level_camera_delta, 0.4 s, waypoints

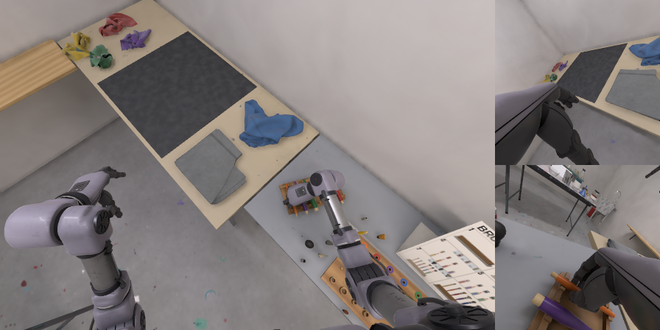R 201 877 176, 1 100 -2, -97 0 -25, 7, tips 15 37 124, 22 59 125, 5 59 125, -11 40 63, -27 37 57. L -368 563 142, 0 100 0, 23 0 -97, 96, tips 15 12 123, 26 -105 124, 5 -106 125, -16 -106 122, -40 -102 103. Base. Head -14 68. Camera 1685, 0 93 38, 100 0 0

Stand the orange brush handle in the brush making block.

R500493499500500500493t503521492i499488496m500490495r500500495l500500497 L500500500
